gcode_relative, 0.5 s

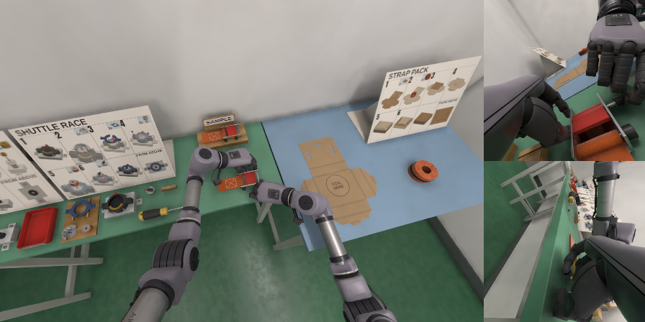R 447 -134 6, 57 5 -82, 15 97 16, 13, tips 15 27 109, 23 65 108, 5 43 74, -11 40 66, -27 37 60. L 539 -109 24, -3 -40 -92, -14 91 -39, 4, tips 14 -33 124, 22 -61 126, 5 -43 74, -11 -40 66, -27 -38 59. Base. Head -11 63. Camera 222 -12 742, 45 -9 -89, -19 -98 0

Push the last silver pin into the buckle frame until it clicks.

T1 G91 G1 X14.3 Y-0.7 Z0.1 A0.0 B0.0 C0.0 S14.1
T1 M100 (index) -0.3 1.0 1.7
T2 G91 G1 X-1.6 Y0.4 Z-1.0 A0.0 B0.0 C0.0 S4.2
T2 M100 (index) 0.0 1.0 -0.7
